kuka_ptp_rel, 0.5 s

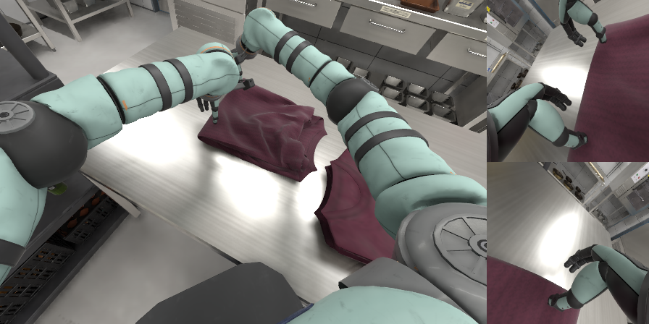R joints 77 46 -44 54 92 -77 18, 710 -265 51, -9 -4 -100, 92 37 -10, 52, tips 12 7 104, 18 71 105, 3 72 105. L joints 106 2 -84 49 92 -89 109, 589 -148 49, -10 -2 -99, -99 -14 10, 52, tips 12 -7 104, 18 -71 105, 3 -72 105. Torso joints 178. Base. Head -24 46. Camera 174 -35 461, 47 -28 -84, -40 -91 9

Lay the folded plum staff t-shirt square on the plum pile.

R: PTP_REL {A1 -0.55, A2 -0.80, A3 -0.01, A4 -1.16, A5 -0.72, A6 1.28, A7 -1.17}
R: GRIP(52.5)
L: PTP_REL {A1 -0.93, A2 -0.46, A3 -0.40, A4 -0.50, A5 -1.02, A6 0.94, A7 -0.18}
L: GRIP(52.1)
